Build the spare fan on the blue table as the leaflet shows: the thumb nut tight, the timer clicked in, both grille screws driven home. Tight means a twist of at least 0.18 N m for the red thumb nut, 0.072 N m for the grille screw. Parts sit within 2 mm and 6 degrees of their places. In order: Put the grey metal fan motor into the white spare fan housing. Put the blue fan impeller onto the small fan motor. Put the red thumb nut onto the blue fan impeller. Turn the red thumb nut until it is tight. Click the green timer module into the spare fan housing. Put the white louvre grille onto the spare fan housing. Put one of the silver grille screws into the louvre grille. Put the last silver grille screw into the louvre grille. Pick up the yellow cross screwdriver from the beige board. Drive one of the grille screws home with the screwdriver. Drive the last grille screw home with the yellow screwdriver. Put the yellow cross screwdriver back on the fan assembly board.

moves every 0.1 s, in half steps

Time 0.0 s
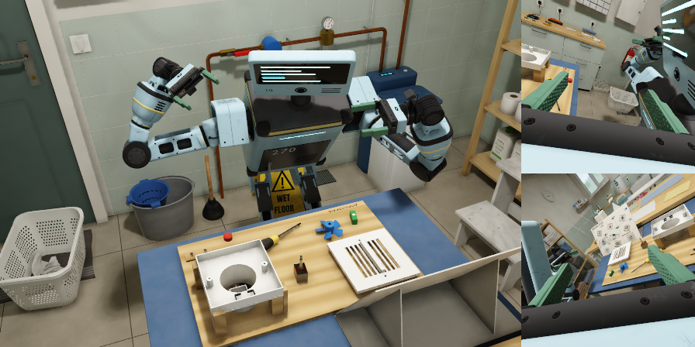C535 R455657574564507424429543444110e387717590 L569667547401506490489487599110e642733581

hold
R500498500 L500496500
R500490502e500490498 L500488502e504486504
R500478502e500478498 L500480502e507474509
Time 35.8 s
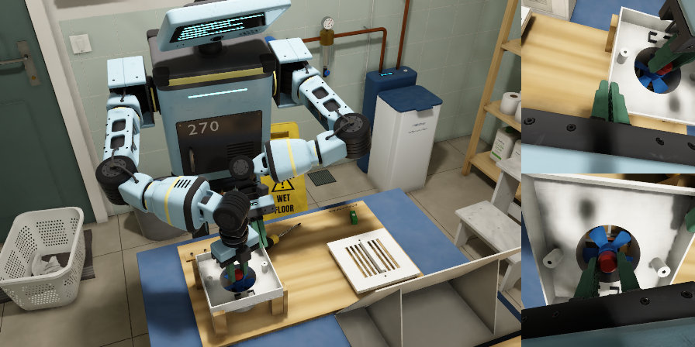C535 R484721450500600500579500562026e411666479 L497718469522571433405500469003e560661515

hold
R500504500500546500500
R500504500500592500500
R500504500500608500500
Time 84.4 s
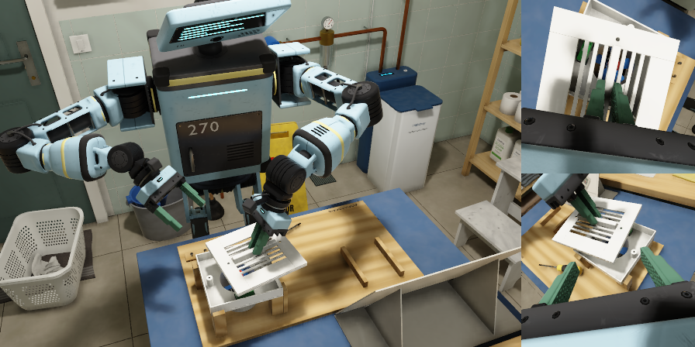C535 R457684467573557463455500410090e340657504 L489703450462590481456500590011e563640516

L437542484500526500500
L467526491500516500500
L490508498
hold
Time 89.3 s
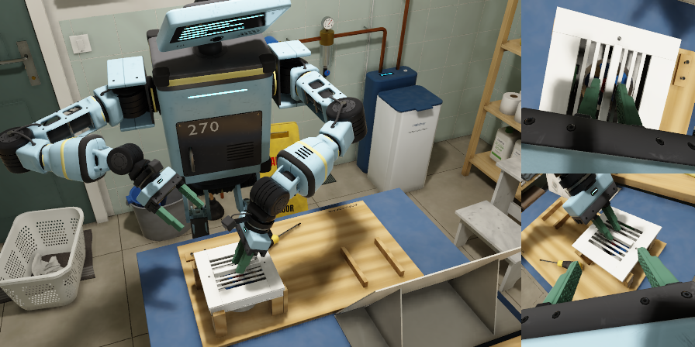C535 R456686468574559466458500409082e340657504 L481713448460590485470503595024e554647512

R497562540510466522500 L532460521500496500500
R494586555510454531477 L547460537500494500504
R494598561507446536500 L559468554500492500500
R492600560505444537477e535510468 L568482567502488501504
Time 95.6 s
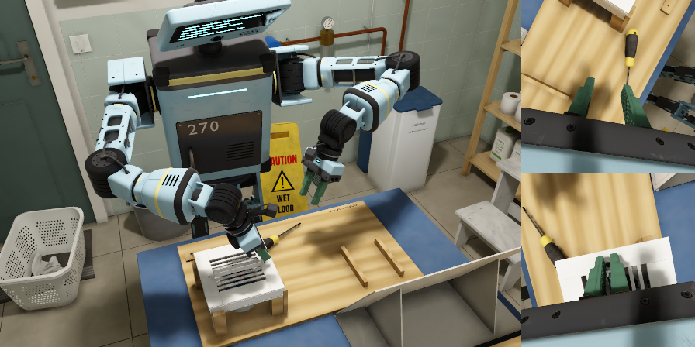C535 R502710457540591514532500405008e406659477 L529698495465591476444500583040e602637562

R500512500
R500512500
R498512499
R500512500
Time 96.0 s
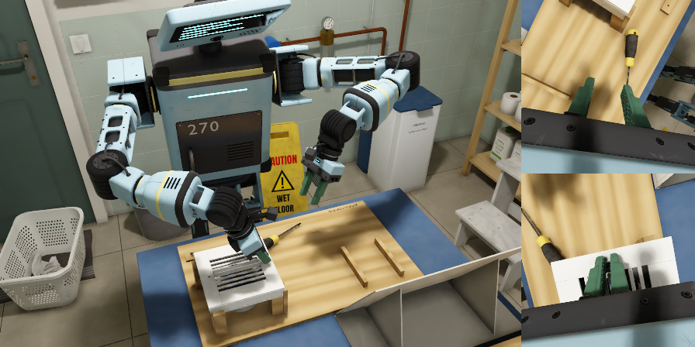C535 R502713457540590513532500405008e406660477 L529698495465591476444500583040e602637562

hold
hold
hold
R500500500500500500507
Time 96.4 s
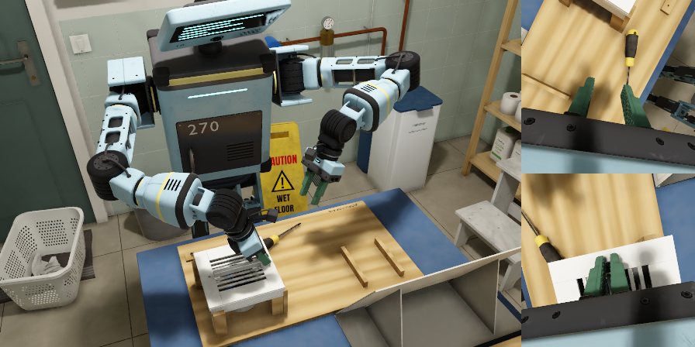C535 R502714457540591513532500405008e407661477 L529698494465591477444500583040e602637562

hold
hold
hold
R500488500
R500468500
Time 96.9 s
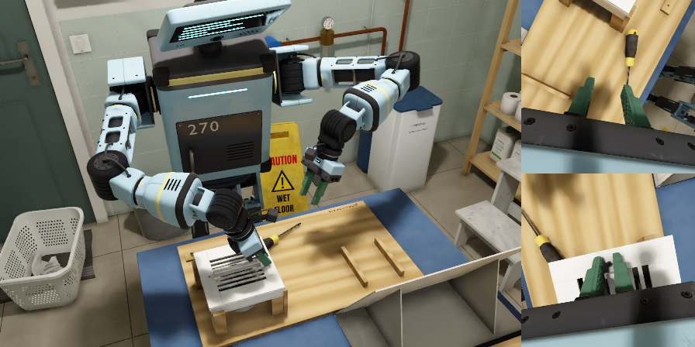C535 R502713457540591513532500405015e407660477 L529698494465591477444500583040e602637562

R485460508
R457470522499500502500
R432486532
R415502540500500504500
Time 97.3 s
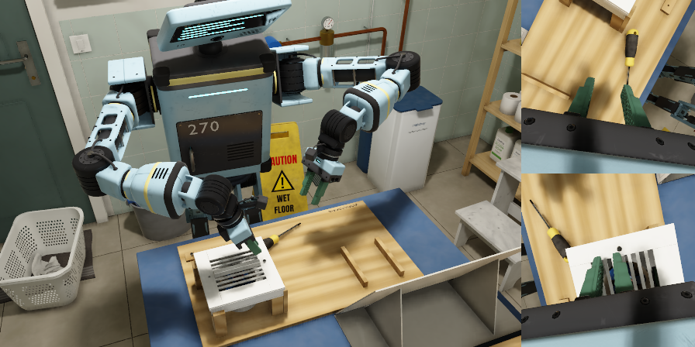C535 R493706461540591513532499405015e396657477 L529698495465591476444500583040e602637562

R408512546500500504503e406492512
R406512547500500504500
R406514547500498504500
R406518547500498504500
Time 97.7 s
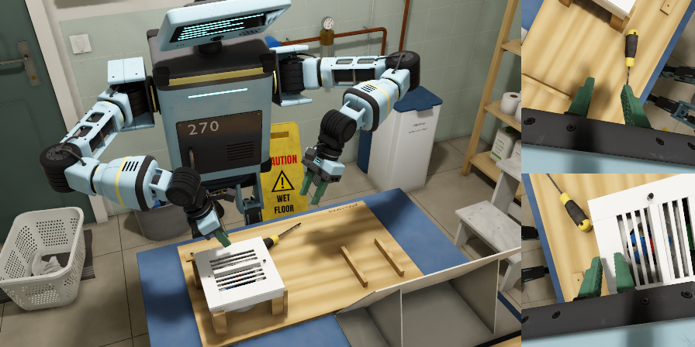C535 R473709471537592512532499405018e376656481 L529698495465591476444500583040e602637562

R408528546500500504500
R414538544500500504500
R419548542500498504500
R422556539500500504500
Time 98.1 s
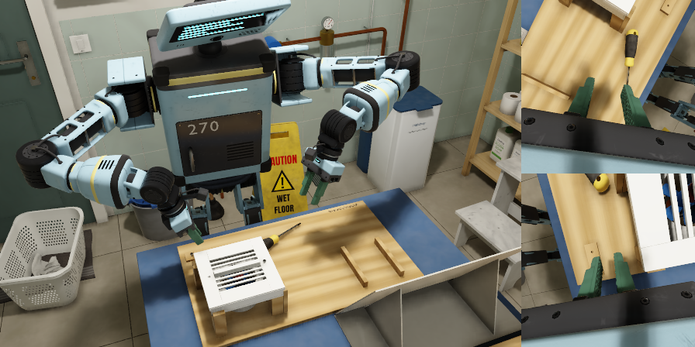C535 R454717480534593512533500405018e358658489 L529698495465591476444500583040e602637562

R435552531498500504500
R452540522
R474524514501500503500 L500500500
R491510505
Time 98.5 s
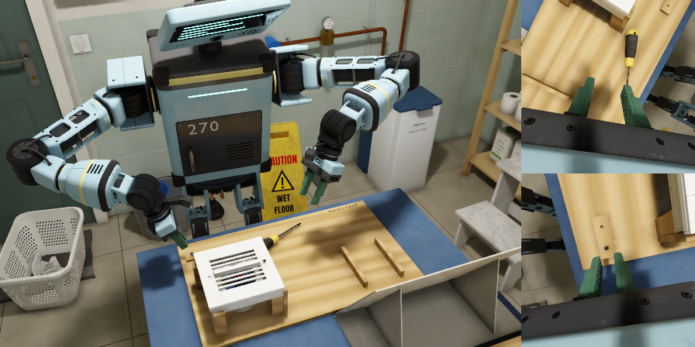C535 R443726485533594511532500405018e350661495 L529698495465591476444500583040e602637562

hold
R500500500
hold
R502504501
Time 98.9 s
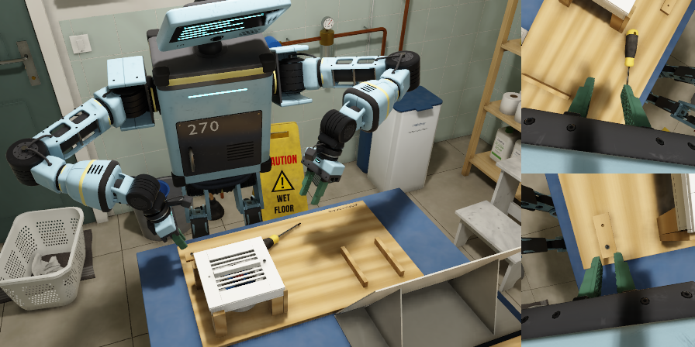C535 R443726485533594511532500405018e350661495 L529698495465591476444500583040e602637562

R504514502e507500494
R509530504
R515546507
R515548507
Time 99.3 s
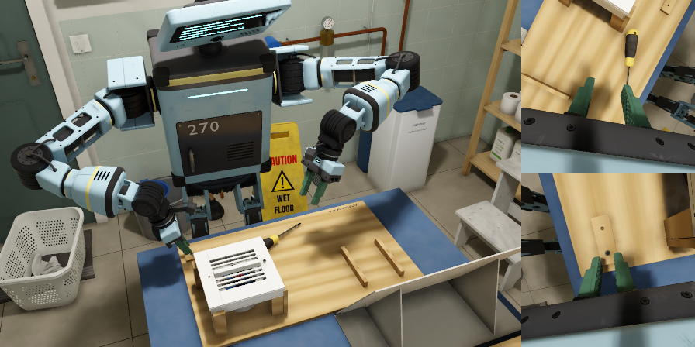C535 R445734486532594512532501405018e352664494 L529698495465591477444500583040e602637562

R513542506
R509528504
hold
hold
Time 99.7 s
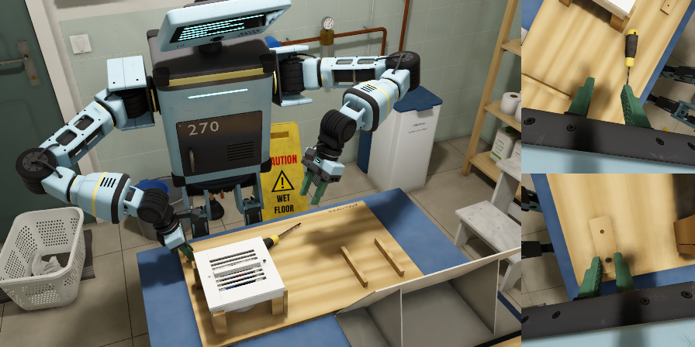C535 R447738487533594511532500405018e354667493 L529698495465591476444500583040e602637562

R500500500
hold
R500500500500500500497
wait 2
R500500500500500500497
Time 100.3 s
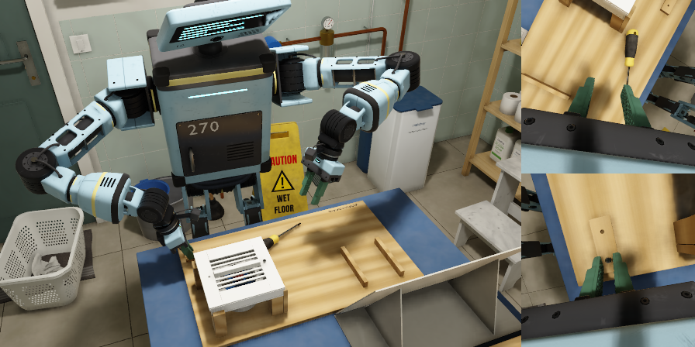C535 R447738487533594511532500405015e354667493 L529698495465591476444500583040e602637562

hold
R500500500500500500497
hold
R500500500500500500497
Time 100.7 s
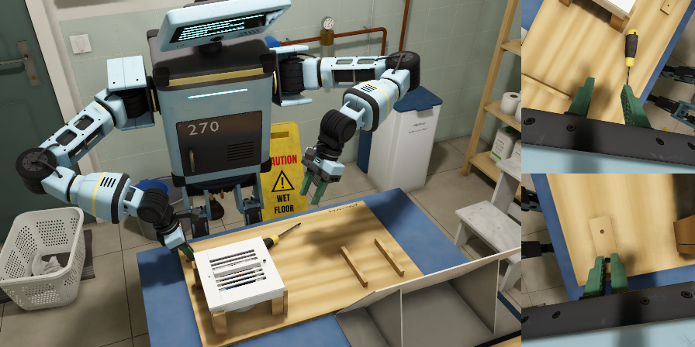C535 R447738487533594511532500405009e354667493 L529698495465591476444500583040e602637562

hold
hold
R500496500
R500488500
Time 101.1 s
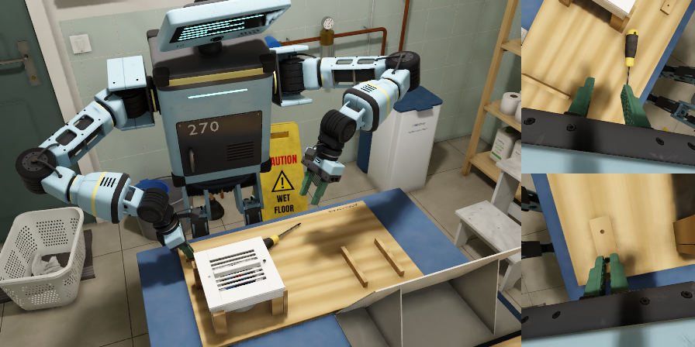C535 R447738487533594511532500405008e354667493 L529698495465591477444500583040e602637562

R501472498
R501454498
R505434489
R511416472e506458487
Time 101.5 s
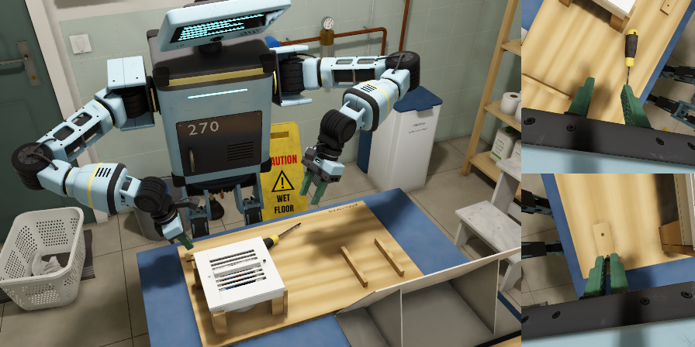C535 R447726485533594511532500405008e353663493 L529698495465591476444500583040e602637562

R518410457e515454483
R523414447
R526428435
R528448425
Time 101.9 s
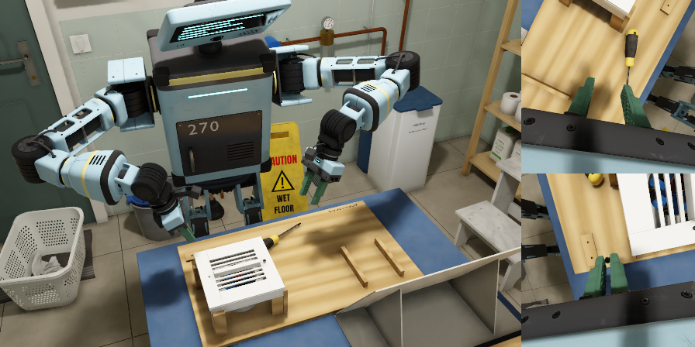C535 R451710475532594511532500405008e358654489 L529698495465591476444500583040e602637562

R533464414
R535478406
R537492402
R537500402
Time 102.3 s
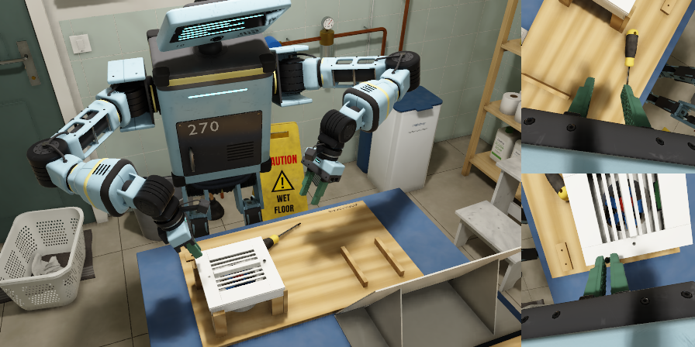C535 R460705452532594512533500405008e371653482 L529698495465591476444500583040e602637562

R528512420e560502480
R515526458e533506491
R505526485498500499500
hold
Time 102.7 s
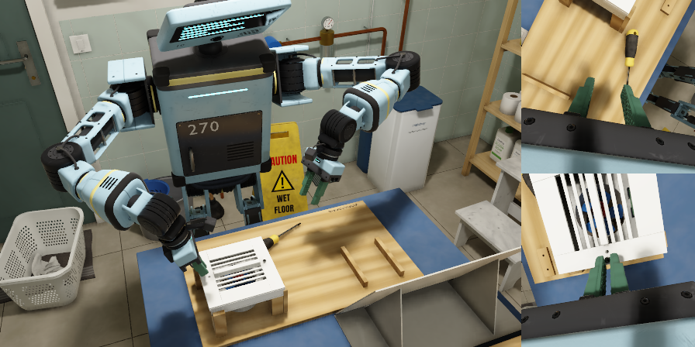C535 R464708443532594512533500406008e380655479 L529698495465591476444500583040e602637562

R498504499
hold
hold
R505506504
R512510508
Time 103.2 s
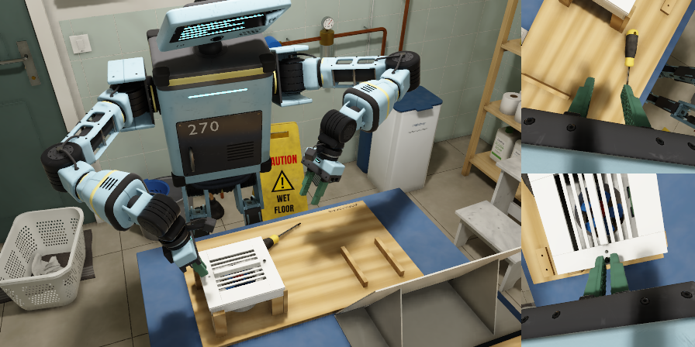C535 R464709444532594511533500405008e380655479 L529698495465591476444500583040e602637562

R512514508
R507512503
R504512502
R502512501
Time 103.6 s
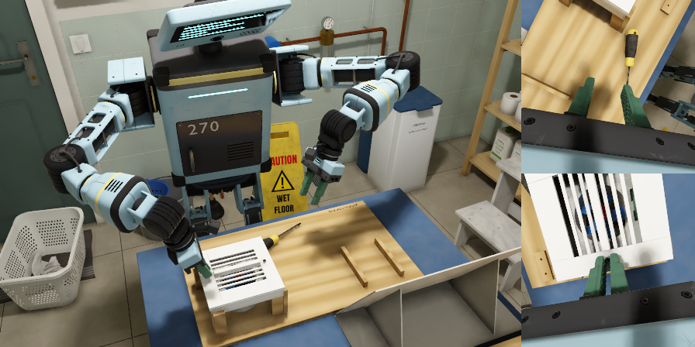C535 R466712445532594511533500405008e381656479 L529698495465591477444500583040e602637562

R500514500
R500512500
R500508500
hold
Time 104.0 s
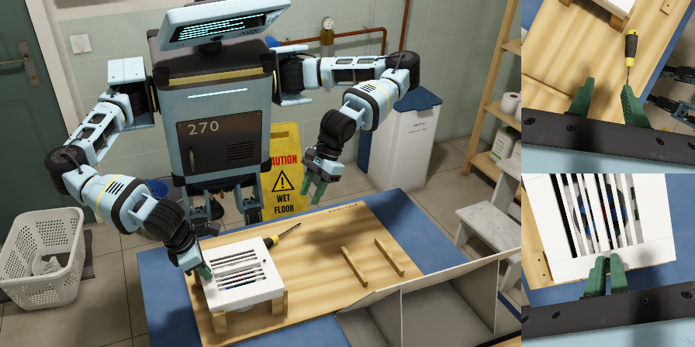C535 R466713445533594511533500405008e381657479 L529698495465591476444500583040e602637562

hold
R500496500
R500492500
R500492500
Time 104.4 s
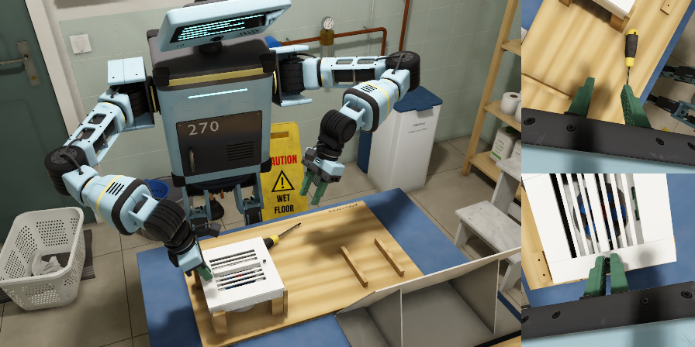C535 R466713445532594511533500405008e381657479 L529698495465591477444500583040e602637562

R499496497
R499504497
R500510500
hold
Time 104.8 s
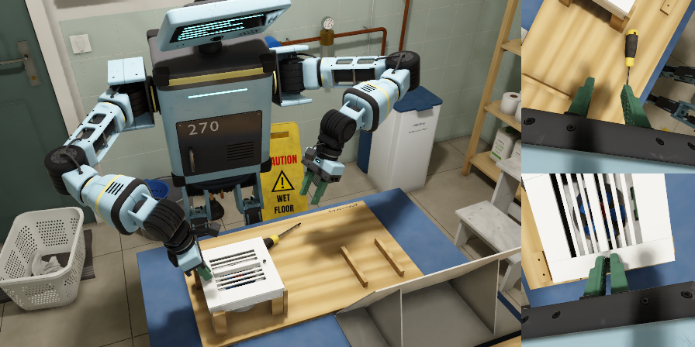C535 R466713445533594511533500405008e381657479 L529698495465591476444500583040e602637562

hold
R500502500
R500498500
R499496502
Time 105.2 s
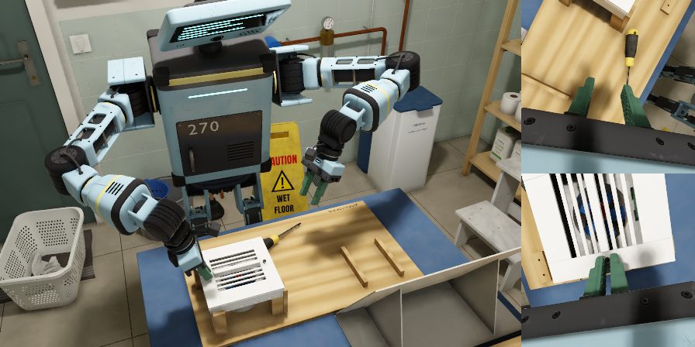C535 R466713445533594511533500405008e381657479 L529698495465591477444500583040e602637562

hold
R499504502
R500510500
R500508500
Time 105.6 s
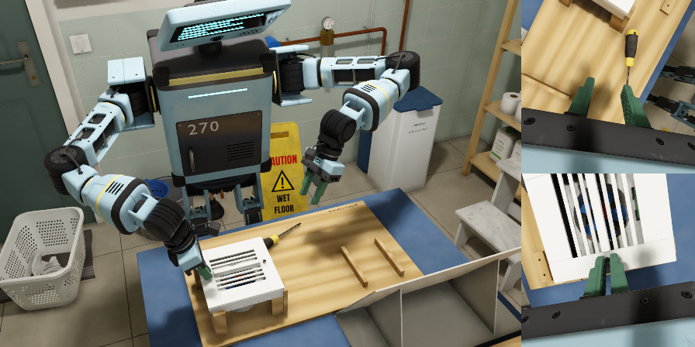C535 R466713445533594511533500405008e381657479 L529698495465591476444500583040e602637562

hold
hold
R500502500
R500496500
hold
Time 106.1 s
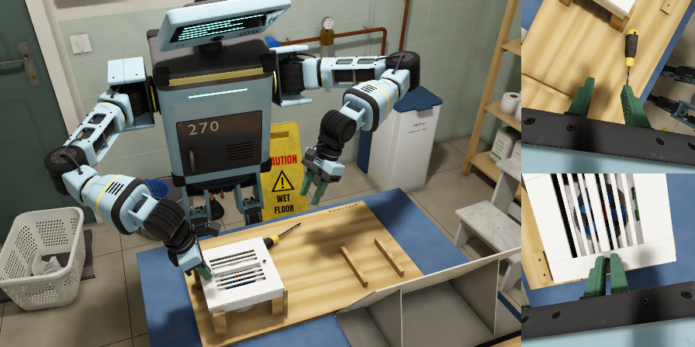C535 R466713445533594511533500405008e381657479 L529698495465591477444500583040e602637562

R501498498
R501504498
R500510500
hold
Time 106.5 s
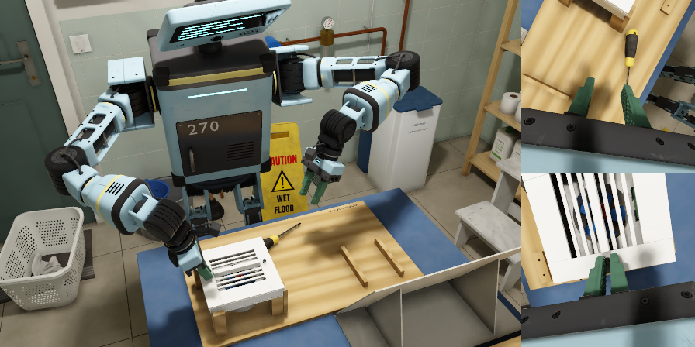C535 R466713445533594511533500405008e381657479 L529698495465591476444500583040e602637562

hold
R500500500
R498496499
hold
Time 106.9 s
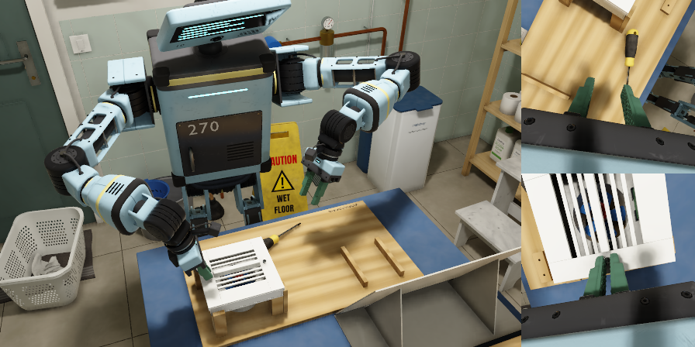C535 R466713445533594511533500405008e381657479 L529698494465591477444500583040e602637562

R497496501
R497504501
R498510499
R498510499
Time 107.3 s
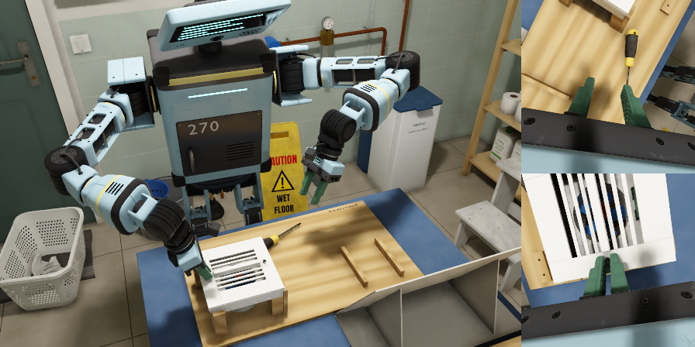C535 R466713445533594511533500405008e381658479 L529698495465591476444500583040e602637562

hold
hold
R498500499
R500496500
hold
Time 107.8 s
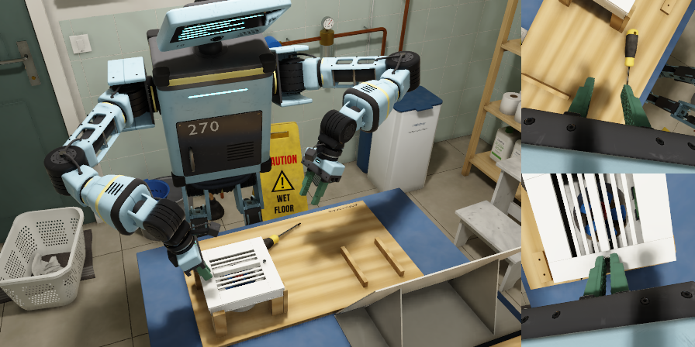C535 R466713445533594511533500405008e381657479 L529698495465591477444500583040e602637562

hold
R502504501
R502510501
hold
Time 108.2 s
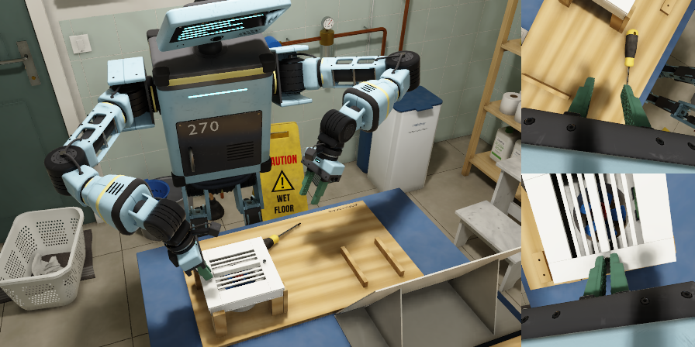C535 R466714445533594511533500405008e381658479 L529698495465591476444500583040e602637562

hold
hold
R500502500500500500508
hold
hold
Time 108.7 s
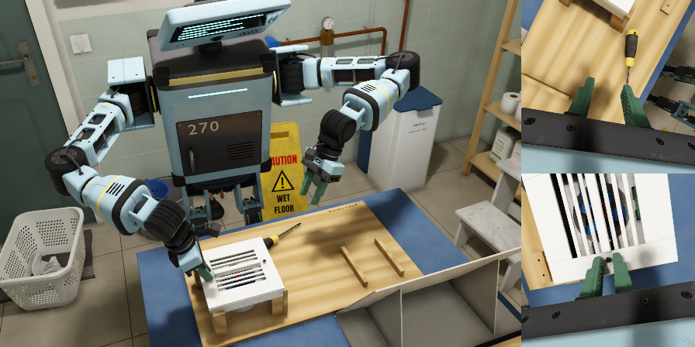C535 R466714445533594511533500405016e381658479 L529698495465591476444500583040e602637562

hold
R500492500
R500474500
R495452506502502496504
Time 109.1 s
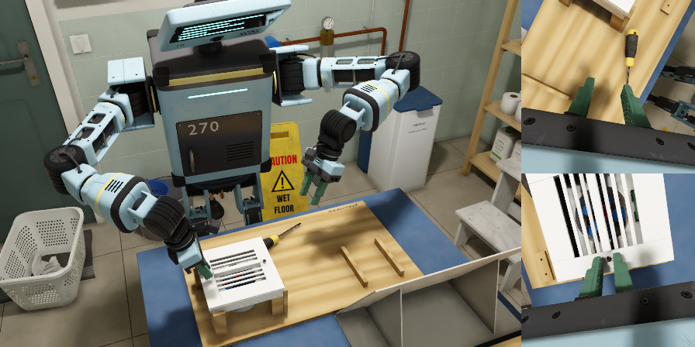C535 R466710445533594511532500405016e381657479 L529698494465591477444500583040e602637562

R484438521503502493500
R471432535504504486508
R462432548505506480500e418480528
R456434557506506478507 L493506501499498497500
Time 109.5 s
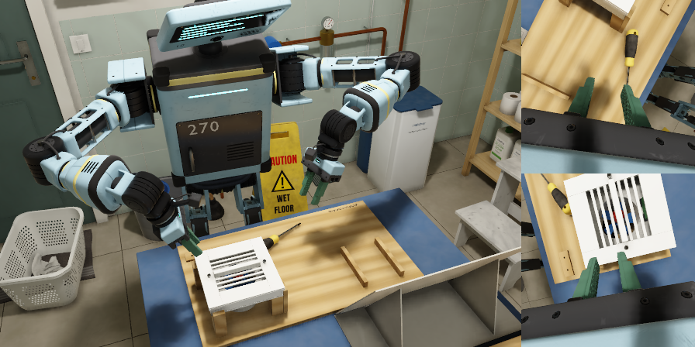C535 R460698452542590512529499404027e369652483 L529698495465591476444500583040e602637562

R454434560508506477500 L483514503e491492482
R454432560508506477508 L467528505498494495500
R453434558506506477500 L450544508496490489500
R453436558506508477507 L438556511495490487500
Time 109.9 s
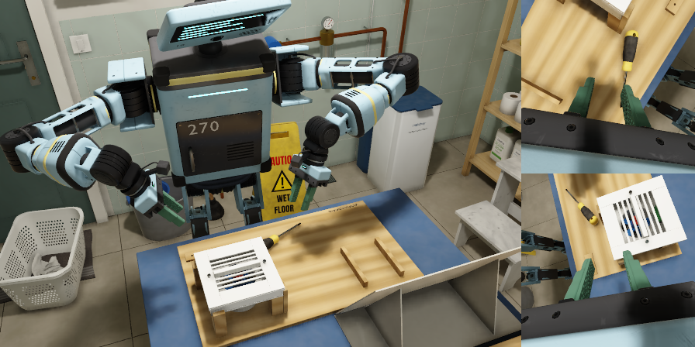C535 R450683465557581514525499403042e350650494 L522704496470592474441504580040e599636555

R453436558506508477500 L431558510493488486500
R462444548505504480500 L432558513495488487500
R473460534504502486500 L433558511495488487500
R484478519503502493500 L444548507496488489500
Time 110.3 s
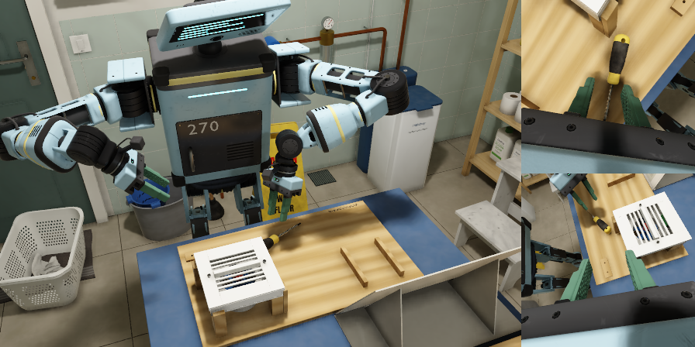C535 R441671476569571514520500402049e338649506 L505719499484593468435514574040e587640536

R495492506 L460534506496492494500
R501498503501500498503 L480518504497496496500e473510472
R502500501 L494508504
hold
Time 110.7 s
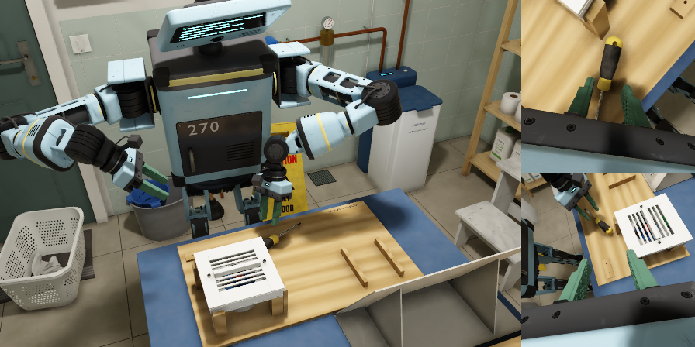C535 R441670477570570514520500402052e337649507 L501722499487593466433517572040e580644528

hold
hold
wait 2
L500530491
L498562481
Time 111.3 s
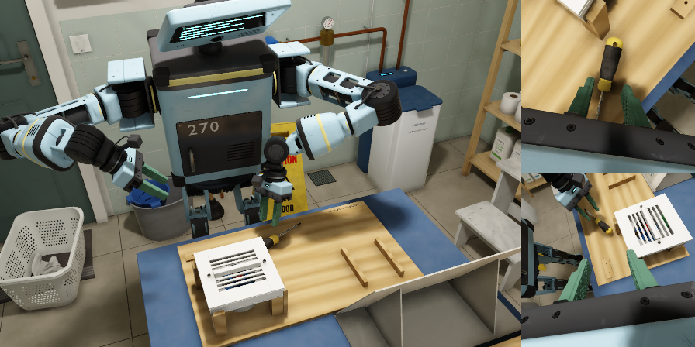C535 R441670477570570514520500402052e337649507 L501724498487593466433517572040e580645528

L493574477500502500500e481546484
L491566476e479540484
L492548483e484530488
L495532491500500500460
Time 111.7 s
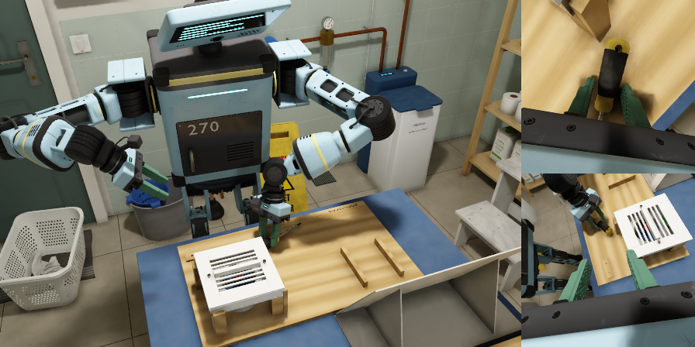C535 R441671477570570514520500402052e337650507 L500739494487593466433517573040e576654524

hold
L501504498
L501504498
L501500498
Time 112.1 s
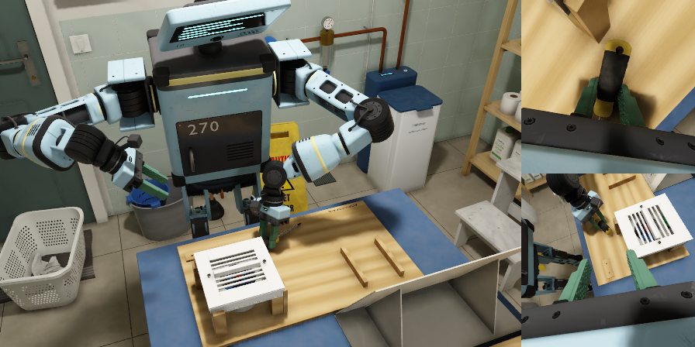C535 R441670477570570514520500402052e337649507 L499740493486593466433517573030e576655524

L501478498
L497448496497500501500
L480424491495506506500
L459416483490514513500e501454503
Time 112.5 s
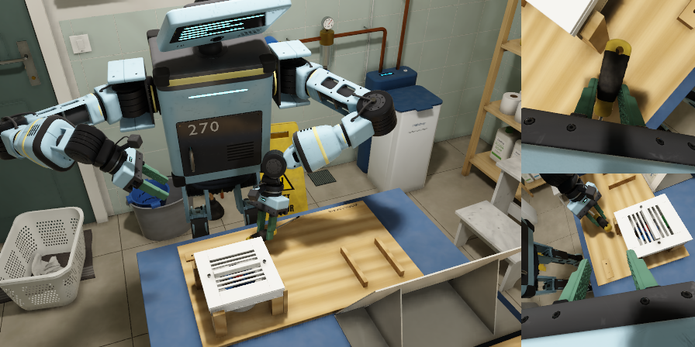C535 R441670477570570514520500402052e337649507 L497728492482591464435517574030e577650525

L433416473484520521500e496464498
L416422467480526528500e495482496
L410428465480528533500e494494495
L409426464481530535500e492498494
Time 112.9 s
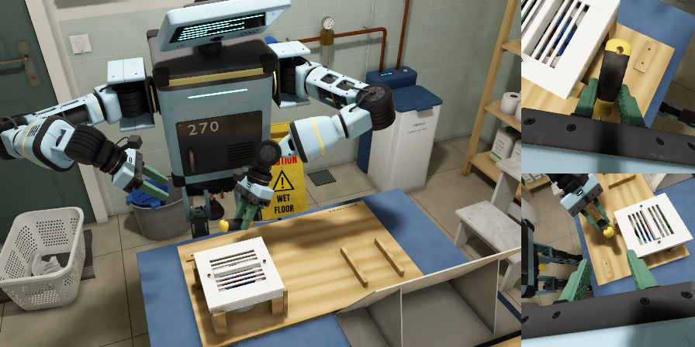C535 R441670477570570514520500402052e337649507 L479711485456579458447515583030e575645524

L408422466480530537500e488500492
L409424469483528536500e483502485
L411424469485528537500e477498483
L414428471488528536500e472494480
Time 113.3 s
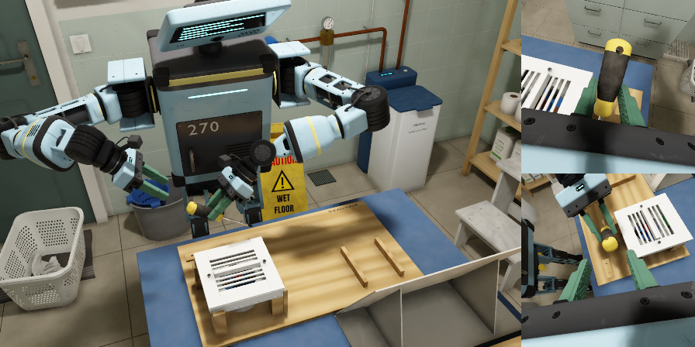C535 R441670477570570514520500402052e337649507 L459694478428559462462513592030e571644521

L434440476489522528500e473490483
L457460484493514519500e479490488
L479480493497506512500e489494495
L495494497e496498498
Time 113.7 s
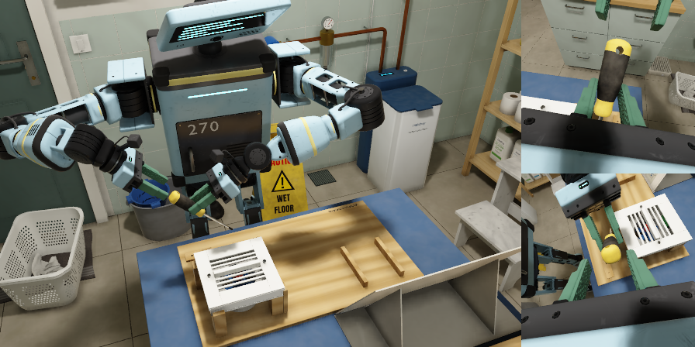C535 R441670477570570514520500402052e337649507 L451687476419548467469513594030e567641518

Le500502500
hold
R500500500499500502493
R507514499
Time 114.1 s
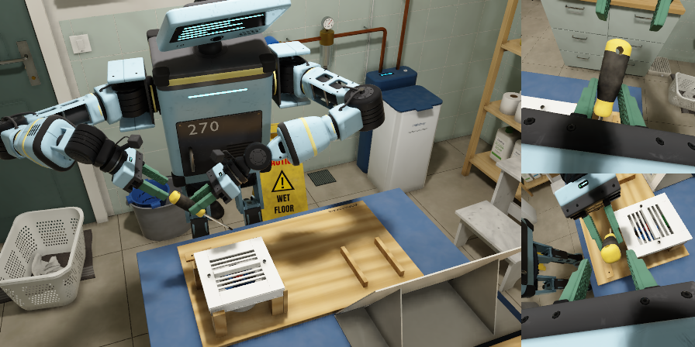C535 R441671477569571514520500402046e337649507 L451687476419548466469513594030e567642518

R516526499497502501492 L500500500
R526534501
R531538504
R533538504
